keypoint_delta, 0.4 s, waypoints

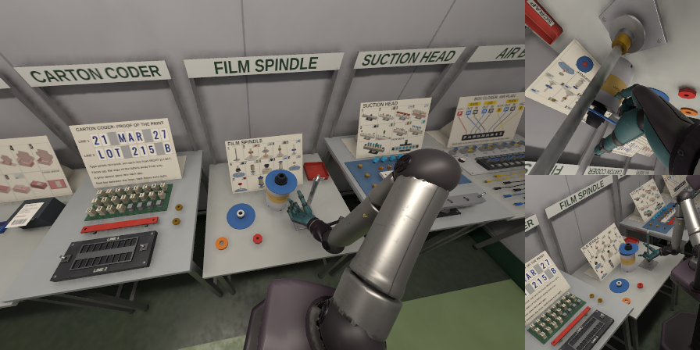R 138 634 439, -46 -36 82, -21 93 29, 72, tips 15 -12 123, 16 105 124, 6 43 74, -10 40 66, -21 40 59. Base. Head 13 48. Camera 827, 0 74 67, 100 0 0

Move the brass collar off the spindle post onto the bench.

R532486482456537494484490480t500517502i500483502m500500500r500500500l499500499 B500500500 E500500
